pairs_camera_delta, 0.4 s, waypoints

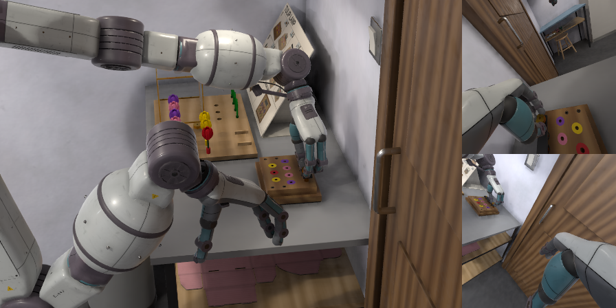R 12 158 1371, 3 87 49, 90 -23 36, 119, tips 21 -13 152, 30 130 154, 6 130 155. L 193 30 1944, 4 87 49, -46 -42 78, 12, tips 22 -42 152, 34 -77 154, 9 -71 153. Base. Camera 1068, -3 -87 -49

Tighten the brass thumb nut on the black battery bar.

R: position x=+0 y=+0 z=+0 rotation rx=+0.1 ry=+0.0 rz=+0.0 | L: position x=-1 y=+0 z=+0 rotation rx=+0.6 ry=+2.6 rz=+1.5 grip=-12 thumb thumb_x=+2 thumb_y=-19 thumb_z=-7 index index_x=-3 index_y=+13 index_z=-4 middle middle_x=-1 middle_y=+7 middle_z=-3 | base forward=+0 left=+0 turn_left=+0.0
